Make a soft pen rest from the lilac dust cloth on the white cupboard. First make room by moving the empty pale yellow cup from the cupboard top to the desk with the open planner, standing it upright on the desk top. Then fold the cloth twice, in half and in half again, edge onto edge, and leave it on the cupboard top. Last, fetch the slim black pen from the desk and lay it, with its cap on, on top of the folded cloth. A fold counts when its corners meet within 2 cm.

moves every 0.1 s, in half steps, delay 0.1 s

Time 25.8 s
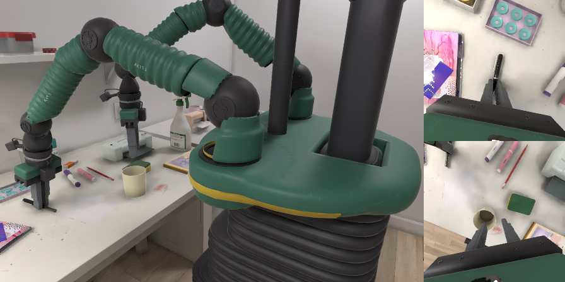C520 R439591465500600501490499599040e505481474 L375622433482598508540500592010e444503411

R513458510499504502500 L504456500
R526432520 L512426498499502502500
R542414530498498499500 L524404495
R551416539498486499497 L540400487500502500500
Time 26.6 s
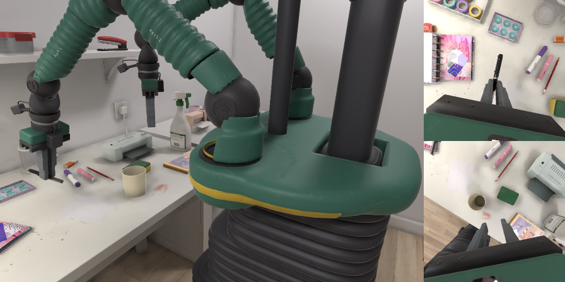C520 R452570478499600500472500596037e522466479 L389594428481598509544500590010e458479406

R545484536500462500500 L585430468498506499500
R545484536500462500496 L585430468498506499500
R545484536500462500500 L587430469499506497500
R545486536501462498500 L587430469499506497500
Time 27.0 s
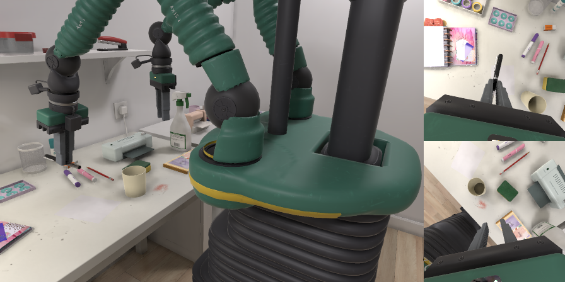C520 R462567486499600499446500584033e530462482 L406579421481598509547501588010e475464399

R545486536501462498500 L586430471499506497500
R547486539500462500497 L584430470499506497500
R547484539500462500500 L584430470499506497500
R544486534500464500500 L576440473499506497500
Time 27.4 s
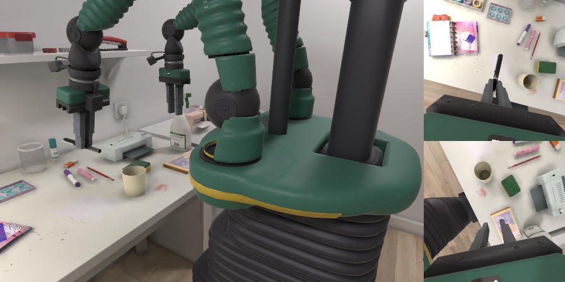C520 R471564494499600499425500566030e538459483 L424565415482598510551501586010e496455392

R539488531500468500500 L559454479
R528490522501476498500 L536470487
R512494512 L516486494
hold
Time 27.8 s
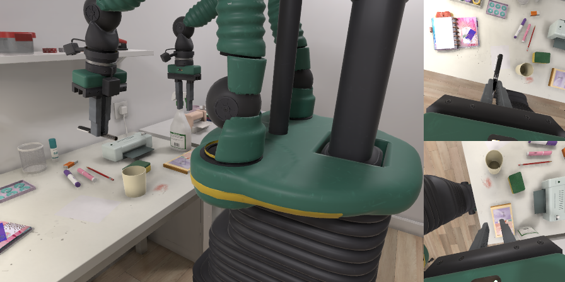C520 R478562499500600499413500549030e544457482 L434557412482598510553501585010e512453386

R500498500500500500500
hold
hold
hold
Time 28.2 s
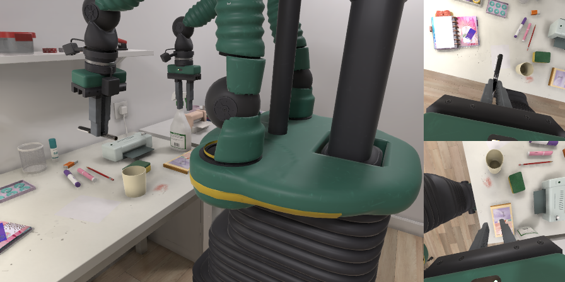C520 R477562500500600499413500548030e544457482 L434557412483598510553501585010e512453386

R503498499
R502498496
hold
hold
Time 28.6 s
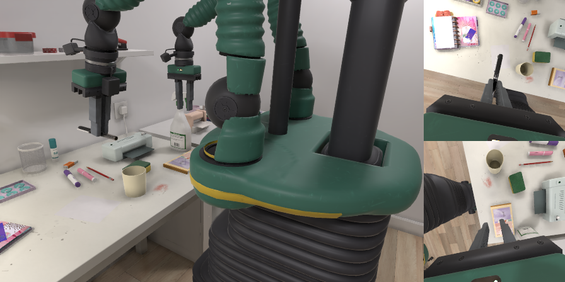C520 R477562499500600499413500549030e544457482 L434557412483598510553501585010e512453386

hold
B500499500
B500495500
L502496501 B500488500
B500480500
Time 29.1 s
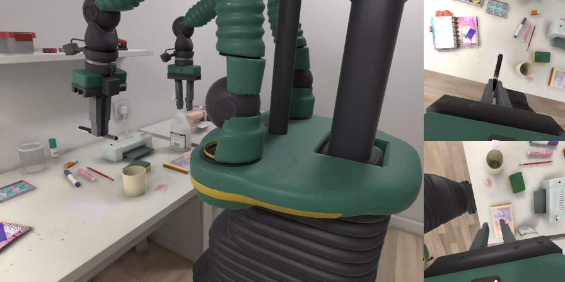C520 R478562499500600500413500549030e545457483 L434557412483598510553500585010e513453387

B499473500
B499467500
B499461501
B499456501
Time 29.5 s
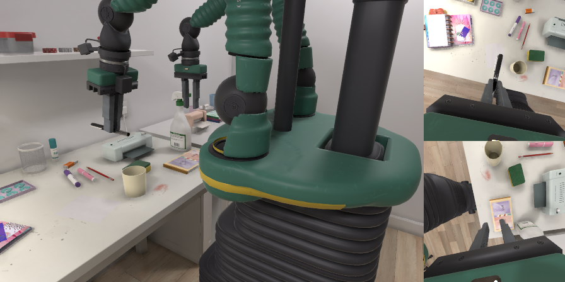C520 R484562509500600500413500549030e551457492 L440557421483598510553500585010e519453396

B499451500
B499446500
B499441501
B499437501
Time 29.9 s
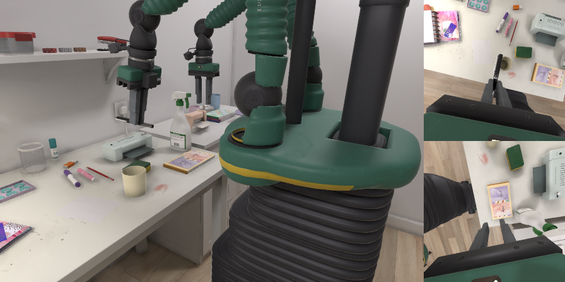C520 R495562526500600500413500548030e562457510 L452557439483598510553500585010e531453414

B499434500
B498432500
B498430501
B499429501
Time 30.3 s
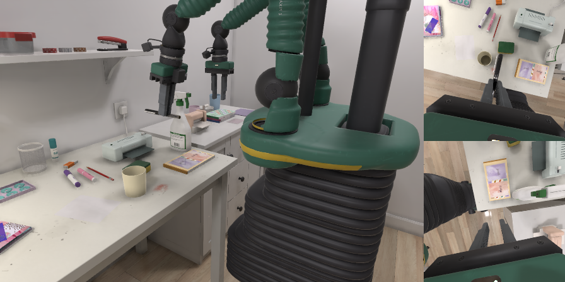C520 R511562551500600499412500548030e578457534 L468557463483598510553501585010e546453437

B499428500
B498428500
B498428501
B499430501
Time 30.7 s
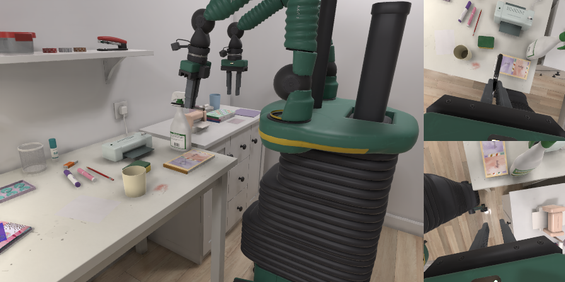C520 R528562577500600499412500548030e595457560 L485557489483598510552501585010e563453464

B499432501
B499434500
B499437500
B499441501
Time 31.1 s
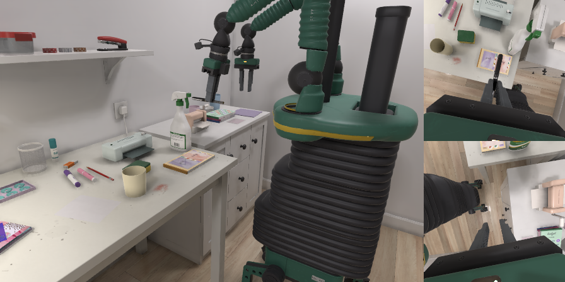C520 R544562602500600499412500548030e611457586 L502557514483598510552501585010e580453489

B499445501
B499450500
B499455500
B499461500
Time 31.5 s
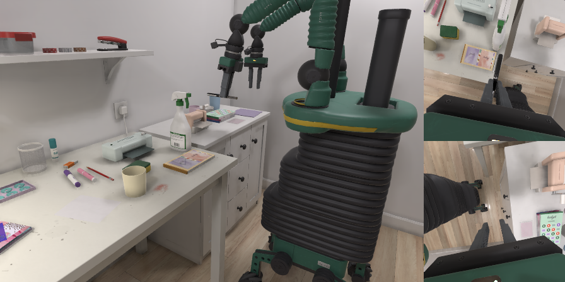C520 R558562623500600499412500548030e624457606 L515557535483598509552501585010e593453509

B499467500
B499473500
B499480500
B500487500
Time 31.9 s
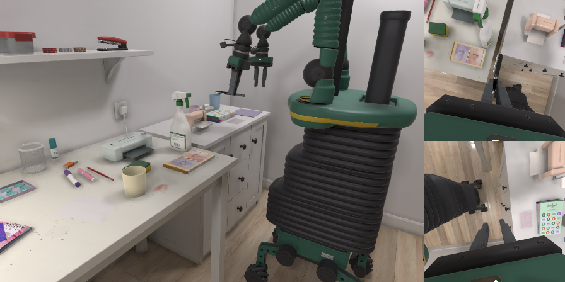C520 R565562635500600499412500548030e632457619 L523557547483598509552501585010e601453522

B500493500
B501495500
B504489500
B509478500
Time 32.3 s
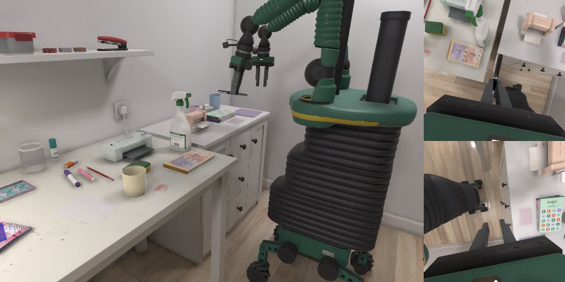C520 R568562639500600499412500548030e635457622 L525557551483598510552501585010e603453526

B513466500
B516456500
B518449500
B520444500
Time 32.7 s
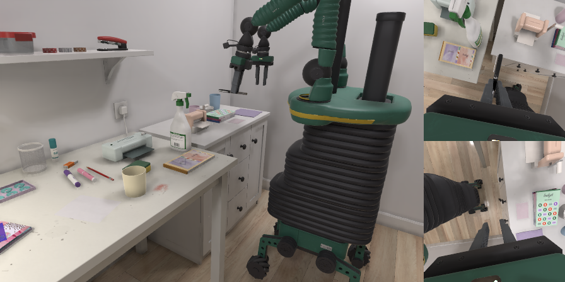C520 R570562652500600500412500548030e638457637 L527557564483598510552500585010e606453540

B522441500
B523440500
R499498497 B522442500
B521445500
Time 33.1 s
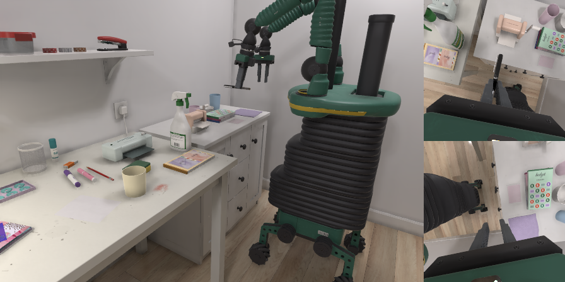C520 R576562676500600499412500548030e643457663 L533557589483598510552501585010e612453567

B519451500
B515458500
B512467500
B508477500
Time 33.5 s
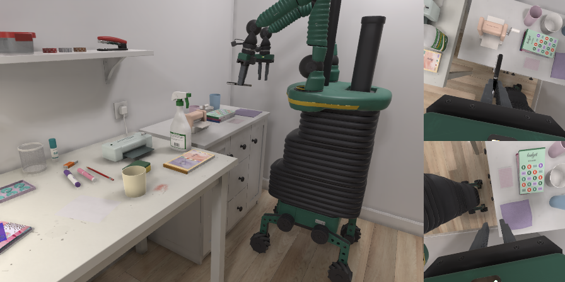C520 R581562703500600499412500548030e647457686 L538557616483598509552501585010e616453589

B504489500
hold
hold
hold
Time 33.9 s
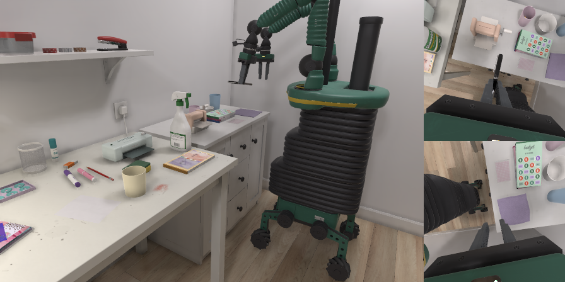C520 R582562710500600499412500548030e649457692 L539557622483598509552501585010e617453596

hold
hold
hold
hold
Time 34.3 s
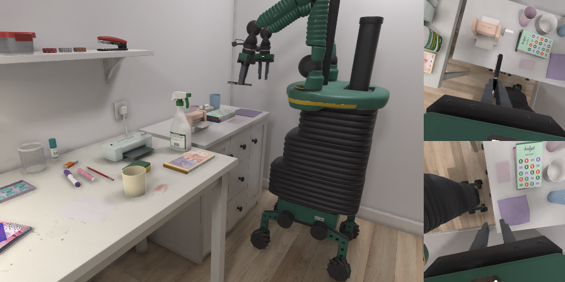C520 R582562708500600500412500548030e649457692 L539557621483598510552500585010e617453596

hold
hold
hold
R497500503
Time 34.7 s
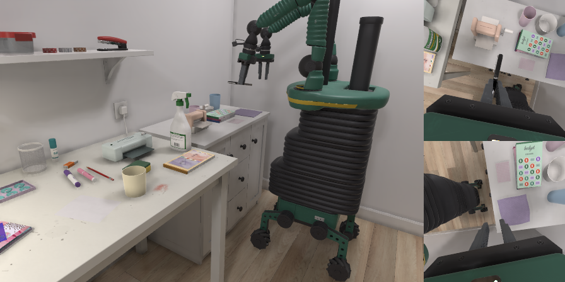C520 R582562709500600499412500548030e649457692 L539557621483598510552501585010e618453596

R484504508
R467510517497500501500
R452518526496498500500
R442528534496498500500
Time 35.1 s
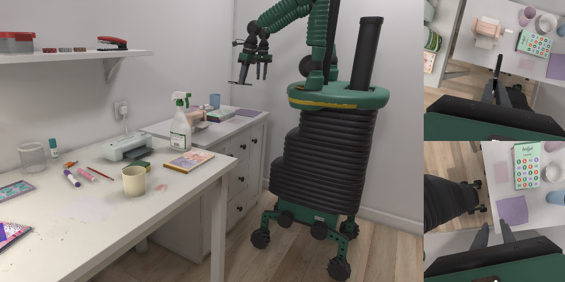C520 R578564710500600499412501548030e645458695 L539557621483598510552501585010e617453596

R434540539
R429552546497500501500
R429564551498500499500
R432576554498502499500
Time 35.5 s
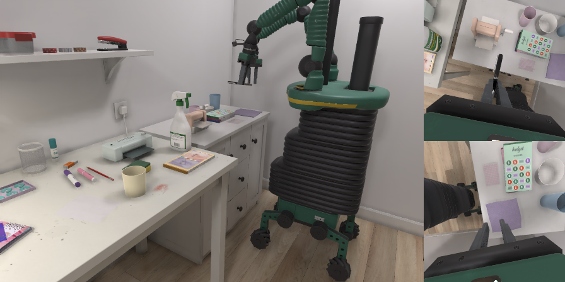C520 R564572718501600496412503547030e631468705 L539557621483598510552501585010e618453596

R438588554498504499500e433590552
R452594553501504498500e439594546
R462594549503502499500e449592535
R473588543503502499500e459586526
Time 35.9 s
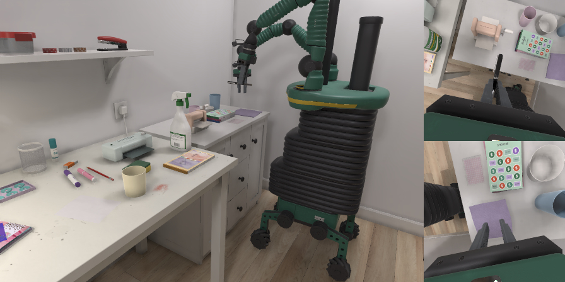C520 R551590730504600494413507548030e616487716 L539557621483598510552501585010e618453596

R483578536503504499500e468576519
R491566527505504498500e478562512
R496548520e484546508
R497528512
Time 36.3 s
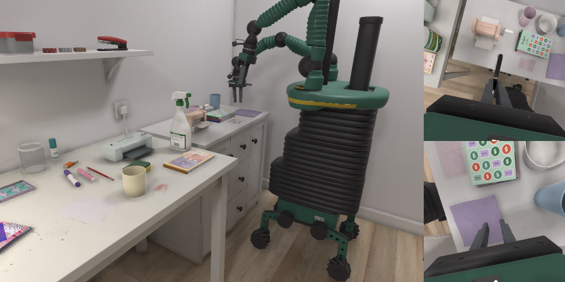C520 R546608737507600495414509550030e608504720 L539557621483598510552501585010e618453596

R500510504
hold
R503496499500500500500
hold
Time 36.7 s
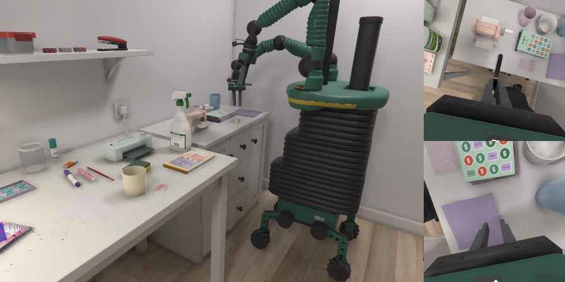C520 R546612739507600496414508551030e607507720 L539557621483598510552501585010e618453596

R500498500
R498516499500498500500
R496538500500496500500
R496544500
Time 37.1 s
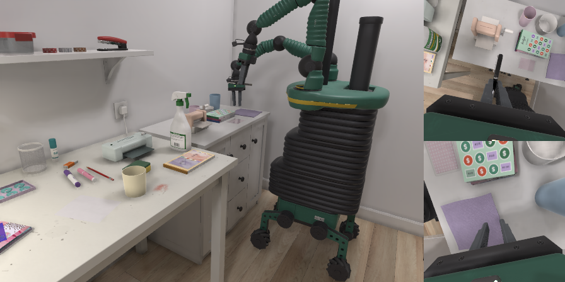C520 R546613739507600496414508550030e606509721 L539557621483598510552501585010e618453596

R497536501
R500526500
R503520499
R503510499
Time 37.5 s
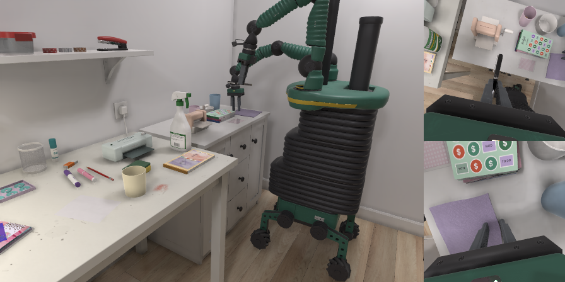C520 R545622739508600496413509549030e604515721 L539557621483598510552501585010e618453596

R503506499500500500490
R503506499500500500490
R504504500500500500490
R504504500500500500490
